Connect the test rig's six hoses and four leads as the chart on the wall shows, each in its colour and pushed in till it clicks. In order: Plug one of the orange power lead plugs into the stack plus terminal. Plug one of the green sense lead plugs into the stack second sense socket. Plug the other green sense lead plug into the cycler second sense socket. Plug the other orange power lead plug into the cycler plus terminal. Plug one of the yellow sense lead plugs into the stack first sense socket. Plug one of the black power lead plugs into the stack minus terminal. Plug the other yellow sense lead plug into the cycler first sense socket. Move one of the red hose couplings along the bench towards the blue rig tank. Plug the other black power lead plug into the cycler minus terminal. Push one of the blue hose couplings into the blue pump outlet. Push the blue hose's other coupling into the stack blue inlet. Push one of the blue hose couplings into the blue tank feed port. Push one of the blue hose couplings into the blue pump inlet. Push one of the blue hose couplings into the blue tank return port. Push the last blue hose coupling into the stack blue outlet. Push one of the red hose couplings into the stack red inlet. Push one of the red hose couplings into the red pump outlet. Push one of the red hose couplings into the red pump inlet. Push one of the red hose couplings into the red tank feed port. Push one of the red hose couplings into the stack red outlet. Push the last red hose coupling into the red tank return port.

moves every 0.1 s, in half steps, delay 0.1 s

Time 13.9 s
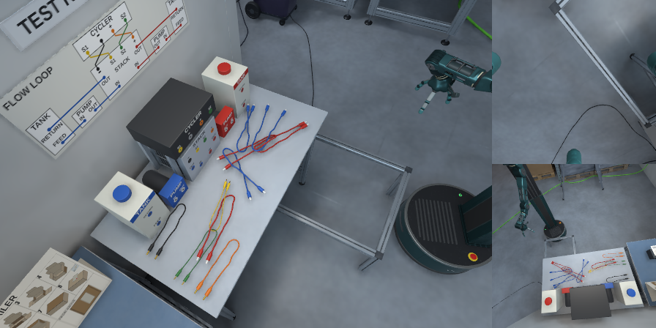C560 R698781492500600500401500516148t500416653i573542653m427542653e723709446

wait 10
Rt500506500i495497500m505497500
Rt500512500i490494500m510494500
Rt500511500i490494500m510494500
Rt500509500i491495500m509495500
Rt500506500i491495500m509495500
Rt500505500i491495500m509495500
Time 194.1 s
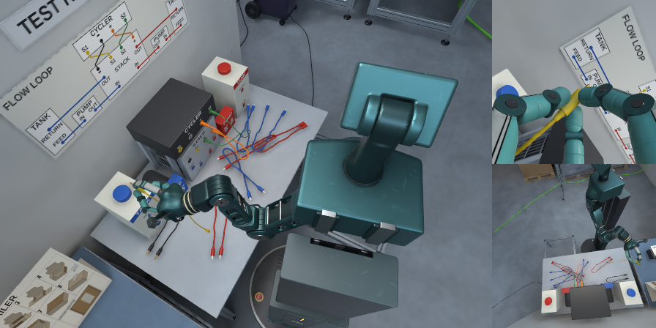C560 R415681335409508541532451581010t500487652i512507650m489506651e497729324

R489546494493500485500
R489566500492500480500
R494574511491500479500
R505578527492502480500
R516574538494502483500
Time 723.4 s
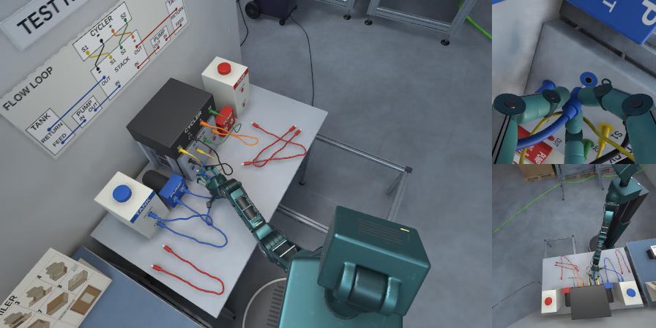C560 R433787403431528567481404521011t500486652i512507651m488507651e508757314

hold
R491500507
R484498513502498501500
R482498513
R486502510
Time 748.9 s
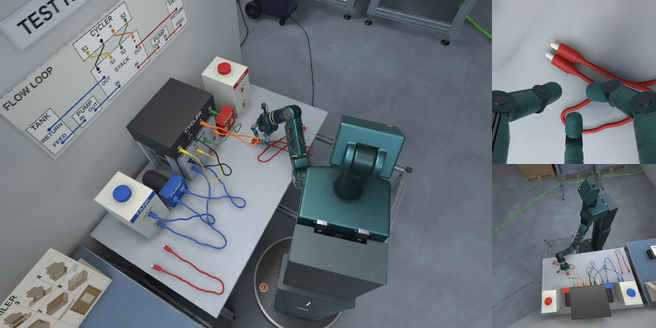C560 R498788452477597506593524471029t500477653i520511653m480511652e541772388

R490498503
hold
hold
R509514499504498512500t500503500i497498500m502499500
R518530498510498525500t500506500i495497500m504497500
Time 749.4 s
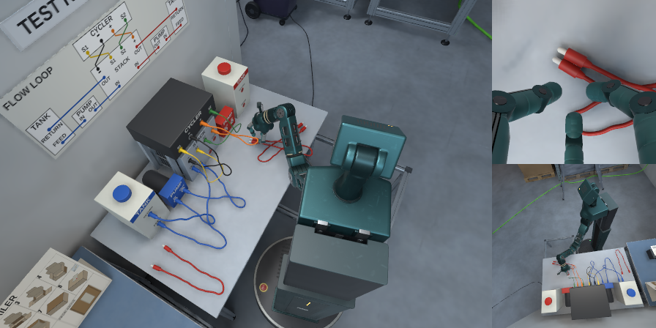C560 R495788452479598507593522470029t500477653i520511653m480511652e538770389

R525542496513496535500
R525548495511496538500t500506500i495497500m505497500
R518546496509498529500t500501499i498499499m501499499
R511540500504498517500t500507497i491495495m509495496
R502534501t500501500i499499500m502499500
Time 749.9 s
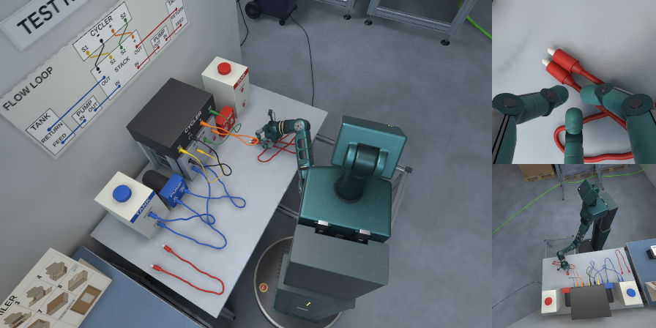C560 R500799452454587514584549476015t500484652i513508652m486508652e548779378

R500530500499500502500t500504499i495497498m505497498
R500518500t500509496i488493494m511494494
Rt500513493i485491491m515491490
R499502502t500504497i495497496m507496495
R499500504t500489501i508505501m494504500
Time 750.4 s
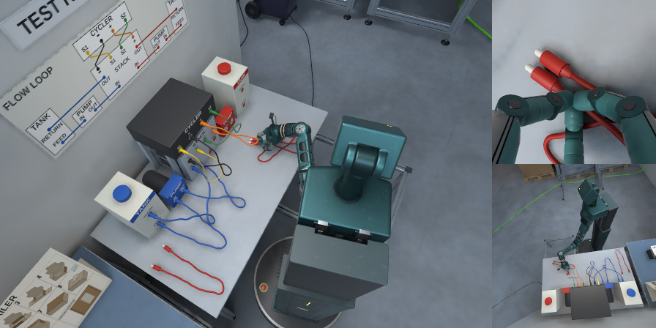C560 R500803452452587514583550476000t500492649i506503649m492505650e549780376

R498500506t500481503i518510504m485509503
R497500507t500482504i519511505m483510504
R497498507t500489502i518511504m488507503
R500498506i513507502
R500502506i510506502m495503501
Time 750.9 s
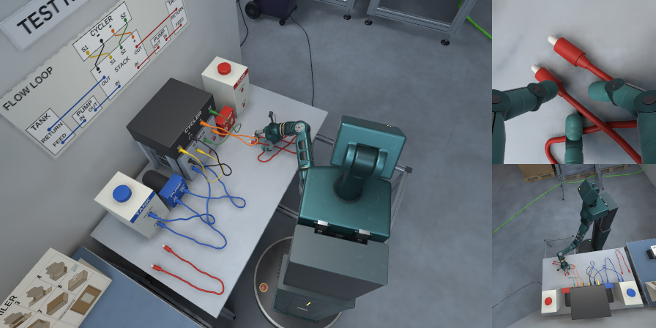C560 R500803453452587514583550476037t500472653i523513652m478513652e548779378

R500502506
R499502508m497502501
R499500508t500503500i502501501m501499500
R499486504t500505500i497498500m504498500
R498470499499500497500t500505500i496498500m505497500
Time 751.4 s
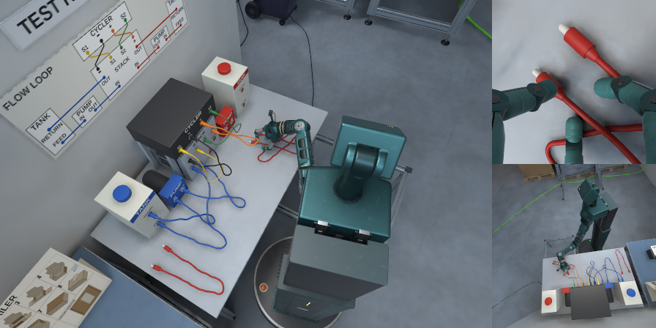C560 R500802455452587514583550476042t500473652i527516653m475515653e548778379

R495454496497500490500i495497500m505497500
R493450495496500482500i496498500
R491454495493500472500i498499500m501500500
R489462496490500464500t500504499i496497498m505497498
R490472498490500469500t500501500i498499500m501500500
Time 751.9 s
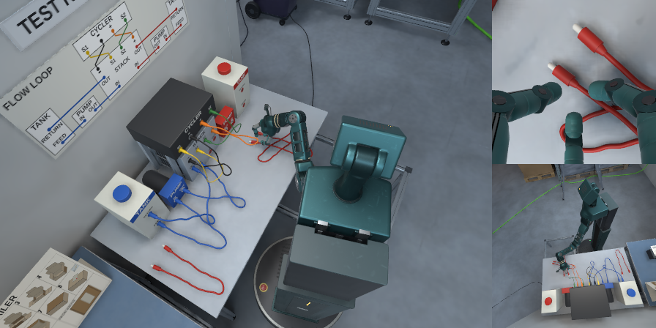C560 R499791454466594510590535474031t500477652i522513652m480512653e545775384

R493480497491500478500t500499500
R497490497496500488500m498501501
hold
hold
hold
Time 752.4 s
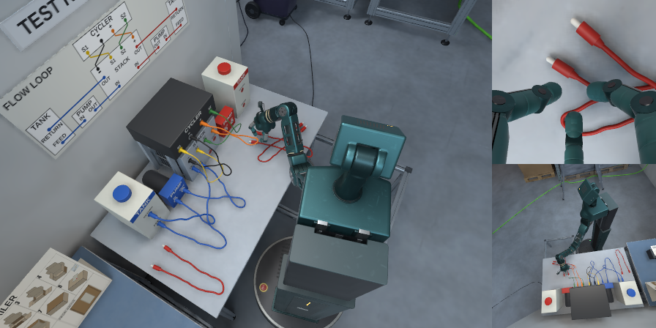C560 R498788453480598506594521473029t500477652i520512652m481511653e539769390

R490514505
R478530507
R469542508498498499500
R469544510
R476544508
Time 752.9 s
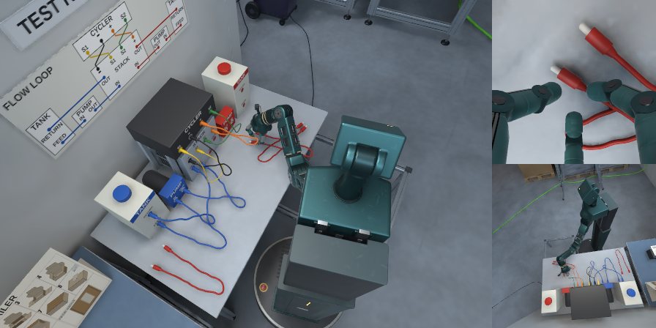C560 R493794454481598505594520474030t500477652i520512652m481511653e537770389

R486542503
R494536500
R497528501
R500518500
Ri498499500m503498500
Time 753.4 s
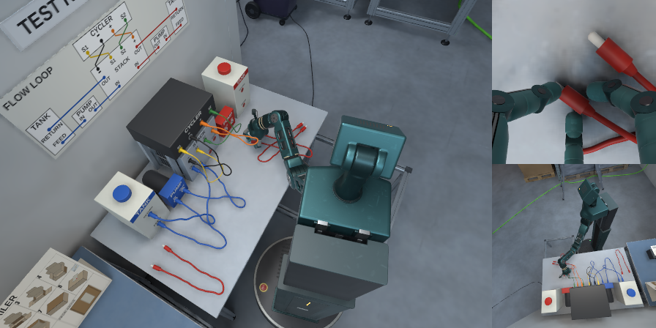C560 R490803456480598505594521474030t500476652i520512652m481511653e536771388

R503506499499500502500t500501500i496498500m505497500
R504506500500500504500t500501500i496498500
R504506500500500504500t500501500i496498500m504497500
R504508500501500503500t500501500i496498500
R503508499499500502500i500500501m501500500
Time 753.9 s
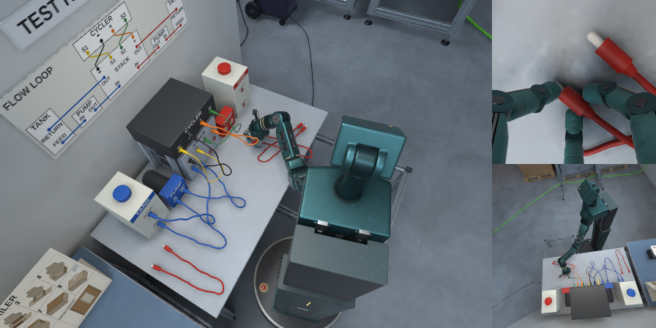C560 R490803455477597506594524474023t500476653i516509652m485508653e537771387

R503508499t500505498i496498498m504498498
Rt500508497i492496496m508495496
R503508499500500500500
R505506498503500510500
R508504496507500522500i494496497
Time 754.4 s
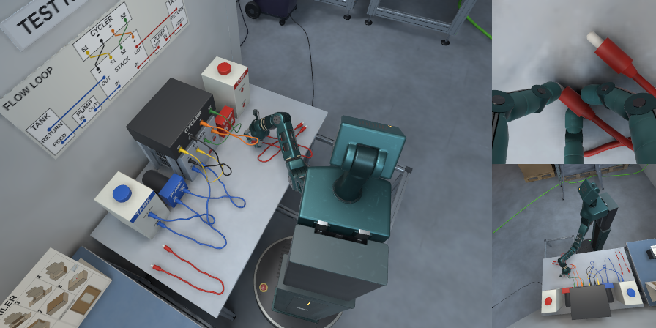C560 R490804455475597507593526474021t500476652i515509652m487508652e538772387

R508504496509500533500
R508504496511500540500
R508506496513500545500
R507506498513500545500
R507506498513500545500
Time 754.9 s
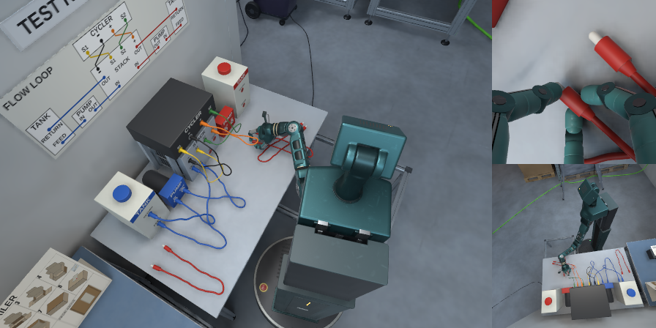C560 R491803455445582516579557479020t500477652i515508651m487508652e545778379

R507506498512500543500
R506506500508500537500t500501499
R504504500505500527500
R502504501503500516500t500499500m507496496
R500502500t500501500
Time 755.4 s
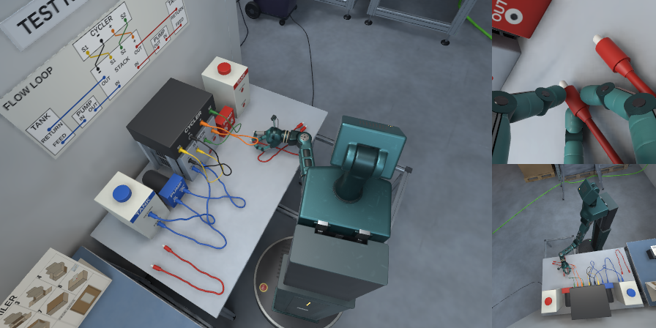C560 R492803455423560522557580484016t500482650i514508651m487508652e550782374

hold
hold
hold
hold
hold
hold
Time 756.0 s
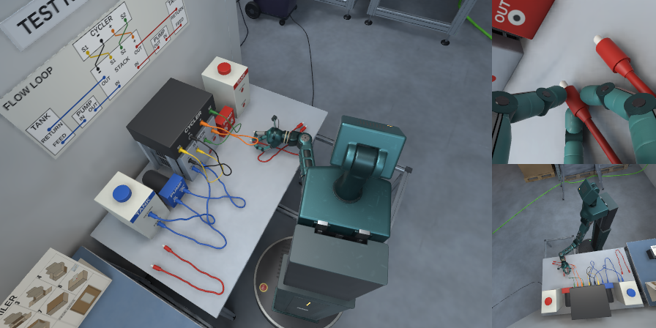C560 R492803455422559522556581484016t500483650i514508651m487508652e550782374

hold
hold
hold
hold
R498480495498502499500t500502499i491495496m510494495
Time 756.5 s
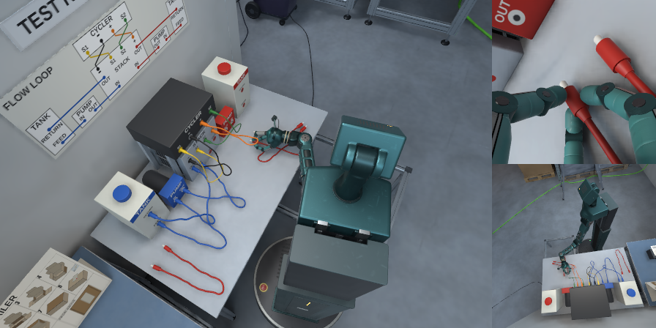C560 R492803455422559522556581484016t500483650i514508651m487507652e550782374

R492462488492504499500t500509496i484491490m517490489
R478460468477512504500t500514493i476486484m524486483
R462470447462520509500m524486483
R450480434458524516500i476486483
R440486433460524521500
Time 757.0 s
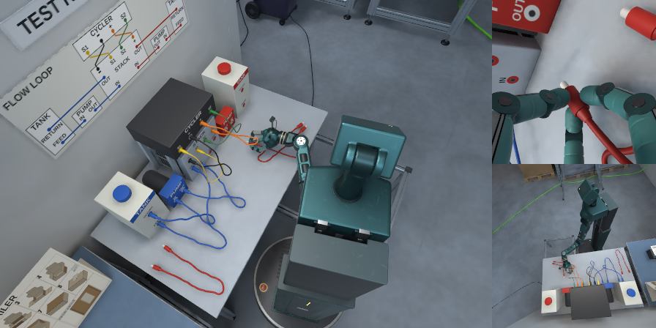C560 R486796447422560518551578463012t500486649i514508651m488507651e549785367

R427494443472518519500m524487483
R418498457482510513500m524487483
R413502470m524487483
R414504479t500510495m524487483
R419506487i475487483m524487483
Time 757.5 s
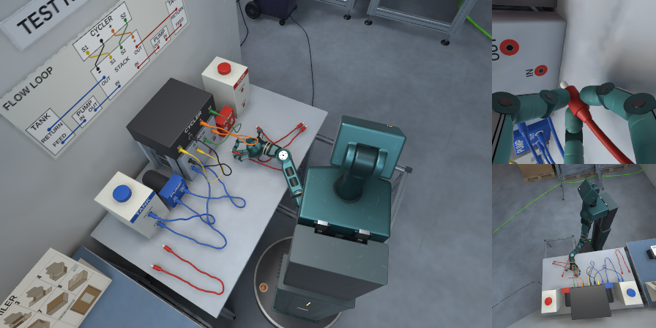C560 R466795435417554516537574443012t500486649i514508651m488507651e545788355

R427506490i475487483m524488483
R438506494i475487483m524488483
R450506496i475487483m524488483
R471504498i475487483m524488483
Ri475487483m525488483
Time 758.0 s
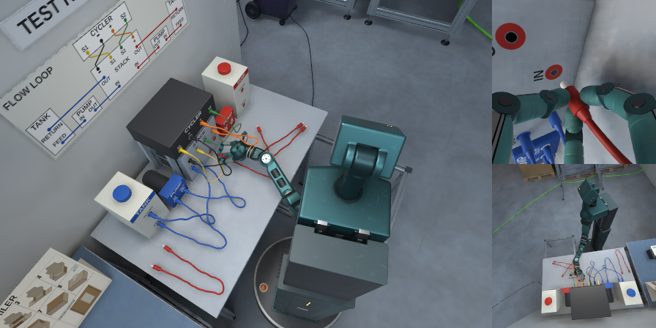C560 R449797433417554516537574444012t500487649i514508651m488507651e538787358

R502500501500502500500i475487483m525488483
Ri475487483m525488483
Rt500509495i475487483m525489483
Ri475487483m525489483
Ri475488483m525489483
Ri474488483m525489483
Ri474488483m525489483
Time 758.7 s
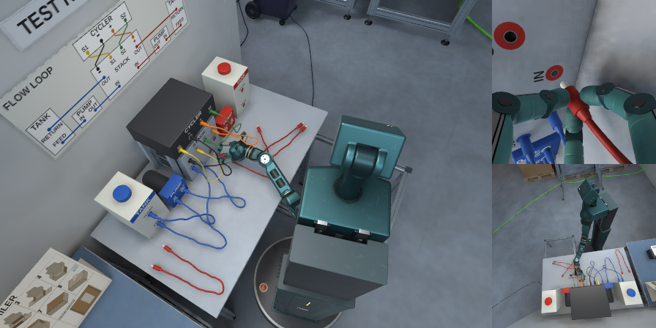C560 R449797433418554517537574443012t500486649i514508651m488507651e538787357

Ri474488483m525489483
Ri474488483m525489483
Ri474488482m525489483
Ri474488482m526490483
Ri474488483m526490483
Ri474488483m526490483
Ri474488483m526490483
Ri474488483m526490483
Ri474488483m526490483
Ri474489483m526490483
Rt500509496i473489482m526490483
Ri473489482m526491483
Ri473489482m526491483
Ri473489482m526491483
Ri473489482m526491483
Ri473489482m526491483
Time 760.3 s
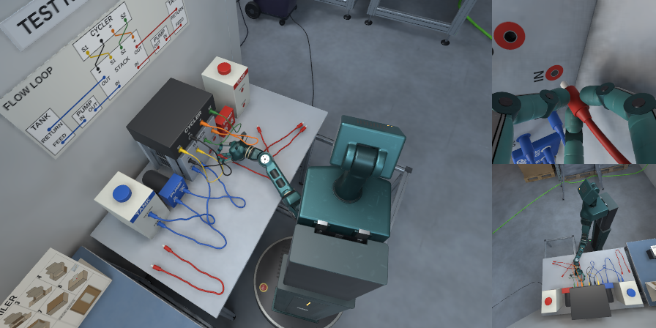C560 R449797433418554517537574443012t500486649i514508651m488507651e538787357

Rt500508496i473489482m527491483
Ri473489482m527491483
Ri473489482m527491483
Ri473489482m527491483
Ri473489482m527491483
Ri472489482m527491483
Ri472489482m527491483
Ri473489482m527491483
Ri473489482m527491483
Ri472489481m527491482
Ri472489481m527491482
Rt500507496i472489481m527491482
Ri473489482m527491482
Ri473489482m527491482
Ri473489481m527492482
Ri472489481m527492482
Ri473489482m527492483
Ri473490483m527492483
Ri473490483m527492483
Rt500507497i473490482m527492482
Ri473490482m527492482
Ri473490482m527492482
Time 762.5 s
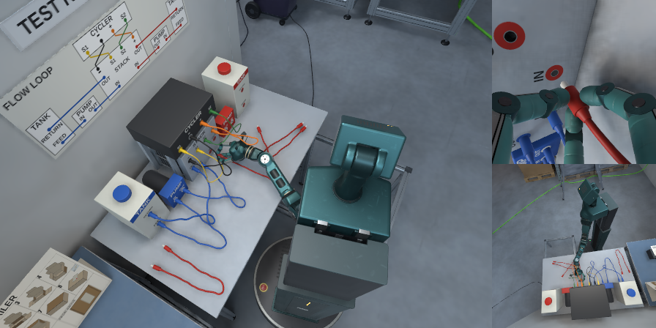C560 R449797433418554517537574443012t500486649i514508651m488507651e538787357

Ri473490482m527492482
Ri473490482m527492482
Ri473490482m528492482
Ri473490482m528492482
Ri473490482m528492482
Ri473490482m528492482
Rt500506497i473490482m528492482
Ri473490482m528492482
Ri473490482m528492482
Ri473490482m528492482
Ri473490482m528492482
Ri473490482m528493482
Ri473490482m528493482
Ri473490482m528493482
Ri472490482m528493482
Ri472490482m528493482
Ri473490482m528493482
Ri472490482m528493482
Ri472490482m528493482
Ri472490482m528493482
Ri472490482m528493482
Ri472490482m528493483
Rt500505498i472490482m528493483
Ri472490482m528493482
Ri472490482m528493482
Ri472490481m528493482
Ri472491481m528493482
Ri472491481m528493482
Ri472491482m528494483
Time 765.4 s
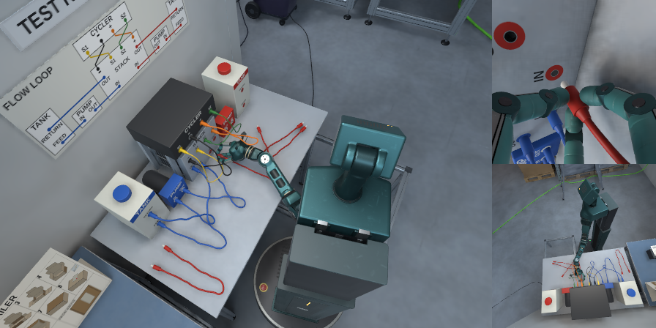C560 R449797433418554517537574443012t500486649i514508650m488507651e538787357

Ri472491482m528494483
Ri472491482m528494483
Ri472491482m528494483
R493498502510498497500i472491482m528494483
R483500504522496491500i472491482m528494483
R479500505524498492500i472491482m528494483
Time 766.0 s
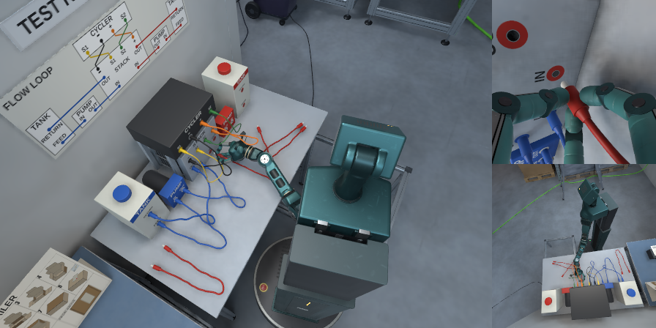C560 R448797433418554519538576447012t500486649i513508650m488507651e538787358

R481500506517498496500i472491482m528494483
R486500508i472491482m528494483
R488500508503500499500i472491482m528494483
R489500507i472491482m528494483
R487498506i472491482m528494483
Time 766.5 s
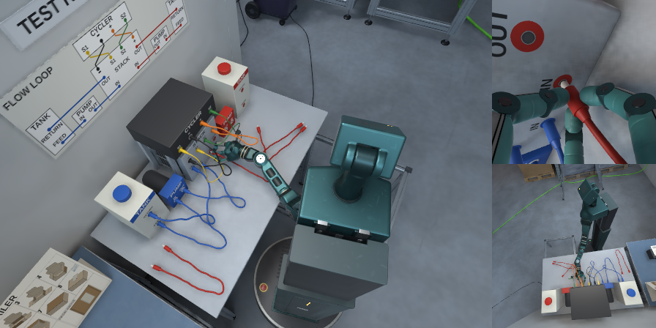C560 R444797435420555524542579456012t500486649i513508650m488507651e535786359

Ri472491482m528494483
Ri472491482m529494482
R495500502t501504498i472491482m529494483
Ri472491482m528494483
R495500502501500503500t501506497i466487475m531493480
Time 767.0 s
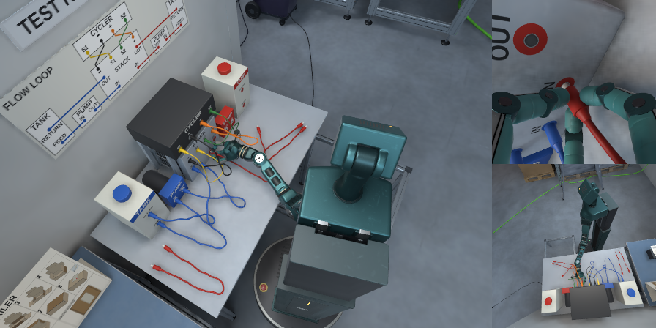C560 R443797435420555524542579456012t500486649i514508650m488507651e534785360

R496500500505502510500t501510494i463485469m535490474
R497500501510504519500t501511494i462484468m535489473
R497500501511506523500i465486473m536489474
R497498501511508523500i466487474m535490475
R494498504507506515500i466487474m535490475
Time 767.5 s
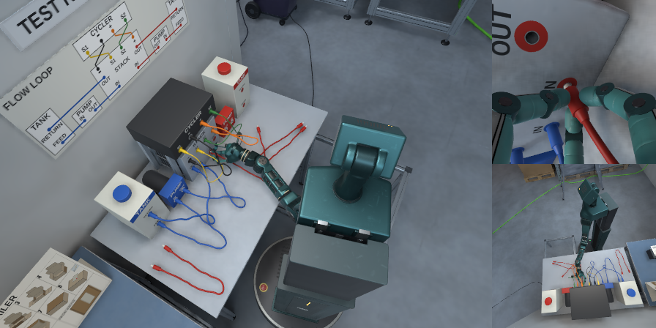C560 R443797435415543529530586460011t500487648i513508650m489507651e536786358

R490496509t501509495i466487474m535490474
R485492512i466487474m536490473
R478492513i466487474m535490474
R475494516i466487474m534491476
R472494517t500516490i470483478
